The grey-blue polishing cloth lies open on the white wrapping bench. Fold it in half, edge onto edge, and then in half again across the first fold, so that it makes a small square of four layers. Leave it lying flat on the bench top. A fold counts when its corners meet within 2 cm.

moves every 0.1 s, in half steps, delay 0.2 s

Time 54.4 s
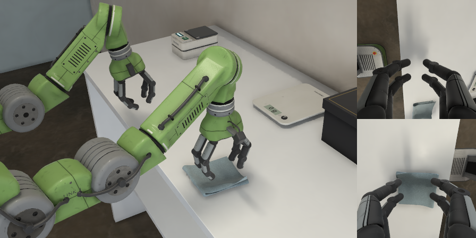C531 R510659459499600500410499456060t518462646i518538646m482538646r482462647e453623413 L457651529519598509588479543025t519520647i518480646m482480647r482520647e389626483

R496500500
R488504516499500502500
R478506536498500504500e500488522
R469510549497500505500e495480529 Le502500501
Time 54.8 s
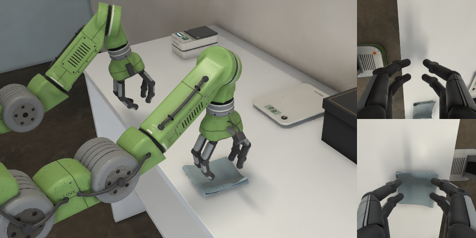C531 R509659459500600500410500456060t518462646i518538646m482538646r482462647e453623413 L456651529519598509588479543025t519520647i518480646m482480647r482520647e389626483

R465516554497500505500
R468528547497500505500
R476534535499500506500
R486538520499500506500
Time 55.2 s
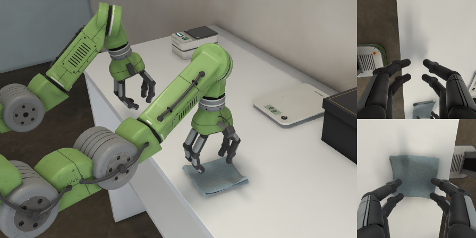C531 R503663469496600497410495456060t518462646i518538646m482538646r482462647e452620418 L457651529519598509588479543025t519520647i518480646m482480647r482520647e389626483

R493532505
R491520496
R484508492
R480506490499500502500
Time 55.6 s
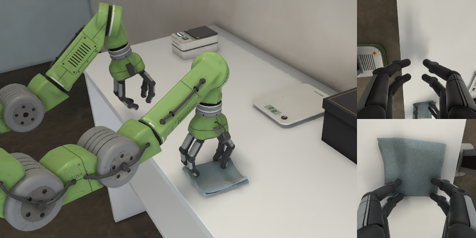C531 R501669474493600496411492456060t518462646i518538646m482538646r482462646e452622422 L457651529519598509588479543025t519520647i518480646m482480647r482520647e389626483

R479506492
R487506494
hold
Rt501500501r500501501
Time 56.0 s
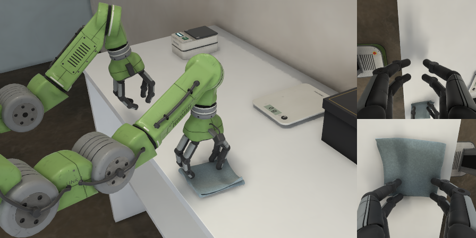C531 R498670473493600497410493456060t518462646i518538646m482538646r482461646e450624420 L456651529519598509588479543025t519520647i518480646m482480647r482520647e389626483

hold
hold
R495502496503500495500
R495498496507500486500
R496494494510500480500
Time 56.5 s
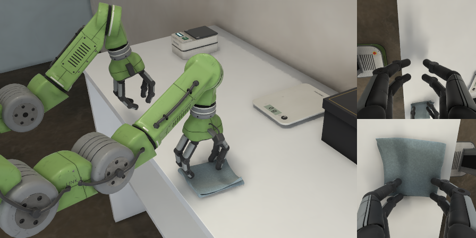C531 R498669473493600497410493456060t519462647i518538646m482538646r482462647e450624420 L456651529519598509588479543025t519520647i518480646m482480647r482520647e389626483

R496492494510500480500t500500499r500501500
R492496494504500487500
R487498494r500500499
R486500493
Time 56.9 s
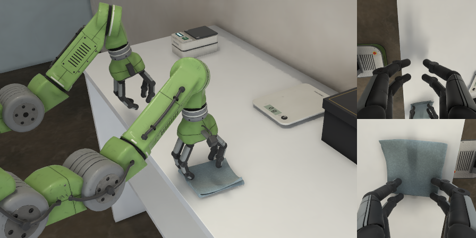C531 R497669472507600504410508456060t519462647i518538646m482538646r482462647e443632416 L456651529519598509588479543025t519520647i518480646m482480647r482520647e389626483

R487500494500500500500r500499500
R491498496
R495498496
hold
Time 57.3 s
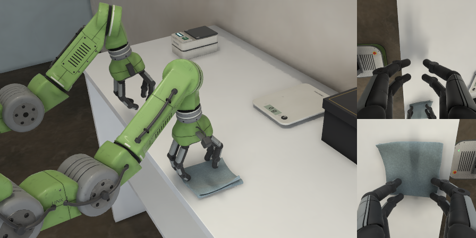C531 R495669472508600504411509456060t519462646i518538646m482538646r482462646e442633415 L457651529519598509588479543025t519520647i518480646m482480647r482520647e389626483

hold
R504478493499500502500
R510460485498502504500
R522452473500502504500
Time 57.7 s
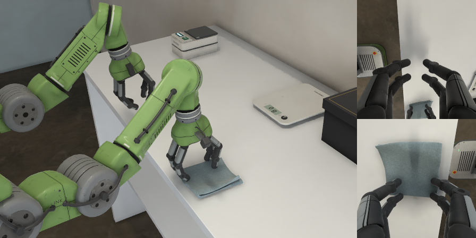C531 R495668471507600503410508456060t519462646i518538646m482538646r482462647e442632415 L457651529519598509588479543025t519520647i518480646m482480647r482520647e389626483

R532462462500502504500
R540480455497502505500
R541502453497502505500
R532526462497502505500
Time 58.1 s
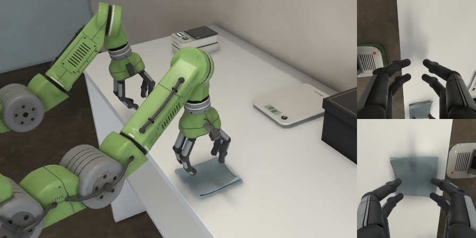C531 R500660466505600503410505457060t519462646i518538646m482538646r482462647e445627414 L456651529519598509588479543025t519520647i518480646m482480647r482520647e389626483

R519544476498502504500
R505544489496502503500
R500534496
R498518499499502502500
